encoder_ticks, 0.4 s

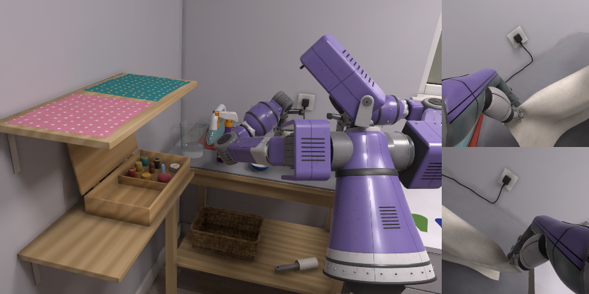R joints 135 44 -97 130 -128 99 -77, 510 -139 124, 19 -7 -98, 92 -34 20, 0, tips 13 42 124, 21 46 124, 6 50 126, -12 46 122. L joints 95 36 -48 111 43 -83 40, 595 92 124, 20 -6 -98, -94 27 -21, 0, tips 17 -39 125, 20 -54 126, 3 -51 126, -13 -47 121. Torso joints 354. Base. Camera -860 556 676, 91 -12 -40, -11 -99 6
3580,2546,950,3524,587,3173,1174,0,13,42,124,21,46,124,6,50,126,-12,46,122,3128,2460,1498,3315,2536,1098,2502,0,17,-39,125,20,-54,126,3,-51,126,-13,-47,121,354,0,0,2048

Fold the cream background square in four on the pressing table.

3611,2569,953,3480,549,3144,1105,0,20,77,104,19,27,113,5,38,119,-12,47,122,3172,2424,1496,3245,2535,1166,2456,0,21,-79,104,19,-30,114,5,-39,118,-13,-47,121,354,0,0,2048
